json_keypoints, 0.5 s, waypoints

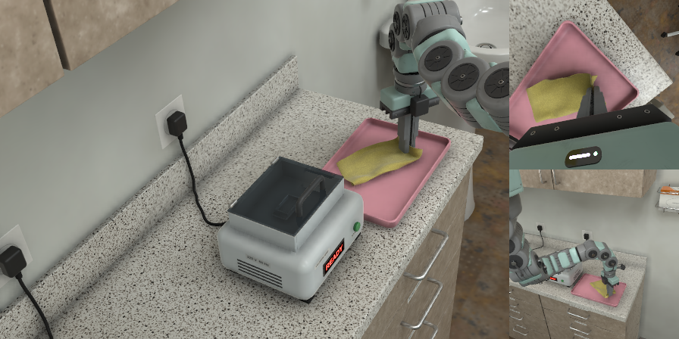R 522 -213 25, 0 0 -100, -55 -83 0, 3. Base. Camera 67 927 928, 48 -63 -62, -83 -54 -9
{"arm": {"points": [521.7, -213.3, 145.0, 528.5, -203.1, 25.1, 515.5, -222.7, 25.0]}, "base": [0.0, 0.0, 0.000]}

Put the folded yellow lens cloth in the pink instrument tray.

{"arm": {"points": [518.8, -217.0, 157.6, 533.0, -195.6, 37.7, 505.1, -237.7, 37.6]}, "base": [0.1, -0.2, 0.000]}
